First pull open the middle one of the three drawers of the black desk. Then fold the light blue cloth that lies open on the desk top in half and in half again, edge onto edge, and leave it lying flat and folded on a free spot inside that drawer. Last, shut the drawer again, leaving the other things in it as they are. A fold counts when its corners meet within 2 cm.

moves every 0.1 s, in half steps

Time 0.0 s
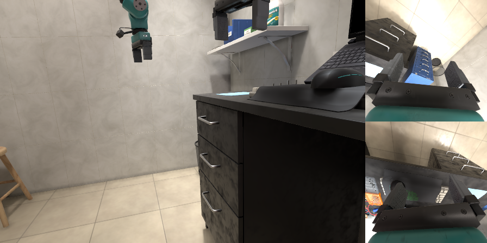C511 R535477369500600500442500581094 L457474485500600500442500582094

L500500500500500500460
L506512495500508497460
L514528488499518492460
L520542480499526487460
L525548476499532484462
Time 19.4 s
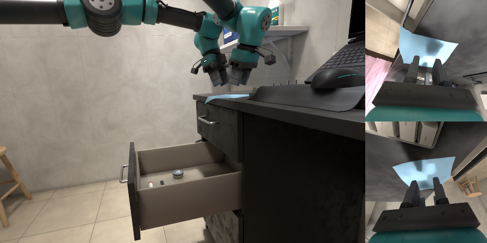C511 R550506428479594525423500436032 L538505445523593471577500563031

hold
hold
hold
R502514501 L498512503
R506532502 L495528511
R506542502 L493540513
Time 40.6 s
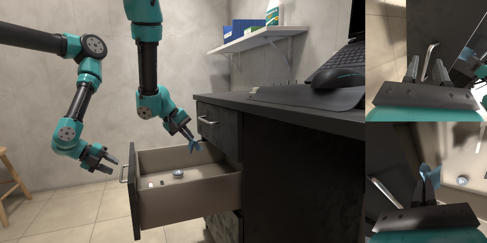C511 R506554433558581512420559486003 L429578432577561518559421514034

R543584516507494466500
R549582518508496464500
R553578518507498463500
R553576518510500463500
R553578518510500463500
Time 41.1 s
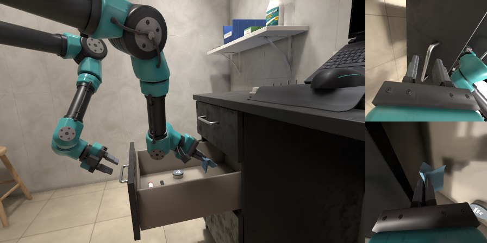C511 R519579438581556519446583487003 L429578432577561518559421514034

R544572514509500467500
R529564508507500473500
R498550499503500490500
R469536492499500504500
R455528490496500516500
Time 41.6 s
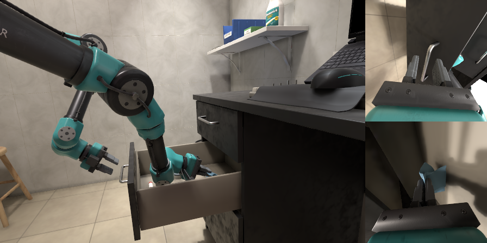C511 R522594440588542521459591491003 L429578432577561518559421514034

R449526488493502527500
R452522488492502531500
R452520488491500533500
R457518489490500535500
R458516490490500535500
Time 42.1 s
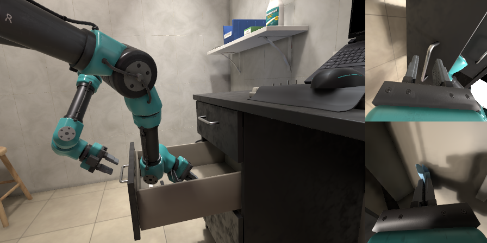C511 R508601437573566517435575485003 L429578433577561518559421514034

R467512491493500530500
R477510494495502521500
R487506498496502512500
R491504499498500506500
hold
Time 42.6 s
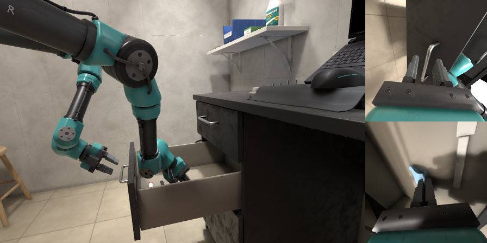C511 R502603435560578514424562482003 L429578433577561518559421514034

hold
hold
R499500504500496500500
R497500508500494500500
R496500509500492500500
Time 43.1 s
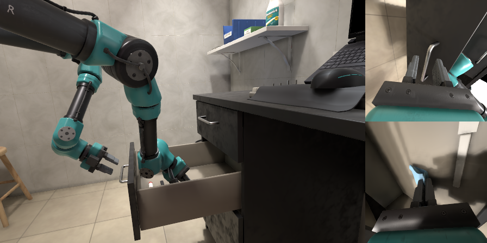C511 R502603436560579516424562480003 L429578433577561518559421514034

R495500511499488502500
R495500511499490502500
R496500509502492501500
R497500505502494501500
R500500500500498500500
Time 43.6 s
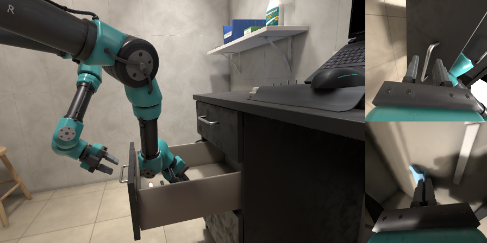C511 R501603438558579520425561474003 L429578432577561518559421514034

R500500500
hold
R500500500500500500523
hold
hold
hold
